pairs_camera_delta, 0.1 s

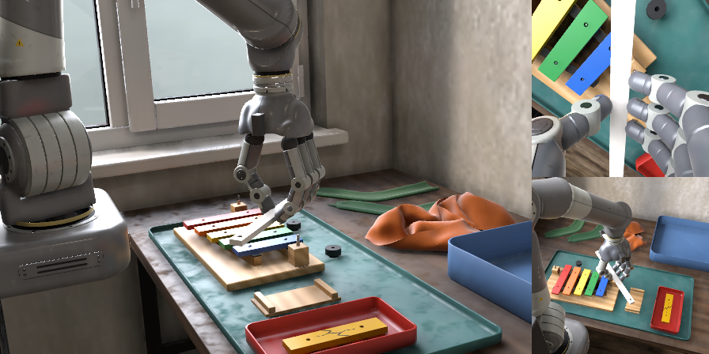R 21 41 1065, 5 97 25, 90 6 -44, 15, tips 0 -21 176, 30 17 178, 0 17 178, -30 17 178. Camera 1197, -5 -97 -25

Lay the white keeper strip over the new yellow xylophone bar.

position x=-3 y=-5 z=+22 rotation rx=-0.5 ry=-8.2 rz=-2.2 grip=-14 thumb thumb_x=+0 thumb_y=+18 thumb_z=-7 index index_x=+0 index_y=-11 index_z=-4 middle middle_x=+0 middle_y=-9 middle_z=-3 ring ring_x=+0 ring_y=-11 ring_z=-4
